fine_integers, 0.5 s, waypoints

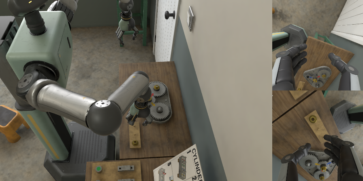R 452 -188 110, -5 3 -100, -91 42 6, 37, tips 0 -28 145, 23 25 146, 0 26 146, -23 26 147. L 400 338 193, 0 0 -100, 95 31 0, 60, tips 0 40 145, 23 -38 147, 0 -38 147, -23 -38 147. Base. Camera 432 -778 1093, 1 62 -78, 100 -2 -1
45208,-18787,10978,16807,-26166,-786,3652,0,-2786,14474,2303,2547,14639,0,2636,14639,-2303,2552,14660,40015,33849,19257,-18422,-25429,36,5975,0,3971,14481,2303,-3762,14655,0,-3774,14670,-2303,-3802,14666,0,0,0

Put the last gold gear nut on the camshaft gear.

43504,-24185,7942,23549,-20160,-572,3614,0,-2763,14474,2303,2543,14621,0,2637,14634,-2303,2516,14679,40023,33805,19269,-18418,-25424,27,5884,0,3960,14499,2303,-3750,14620,0,-3745,14669,-2303,-3826,14676,-2,-3,-2
